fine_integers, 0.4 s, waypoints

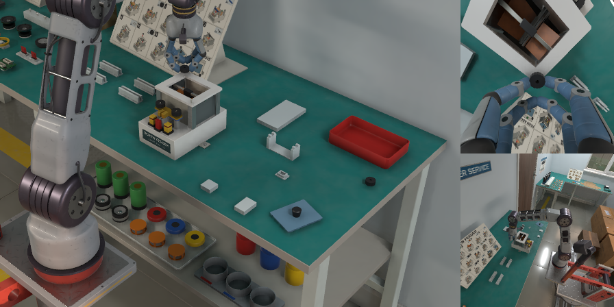R 831 103 152, 6 6 -100, -66 75 0, 17, tips 18 -16 146, 18 17 147, -18 5 144, -18 -5 144. Base. Camera -389 -1053 1100, 62 51 -59, 64 -76 2
83091,10277,15169,-10902,28687,500,1703,1761,-1598,14586,1842,1706,14682,-1842,485,14368,-1842,-514,14358,0,0,0

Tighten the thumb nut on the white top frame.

83138,9530,15277,-6155,30099,275,241,1862,471,13574,1842,-1626,12815,-1842,-1838,12962,-1842,1808,12956,-2,-1,0
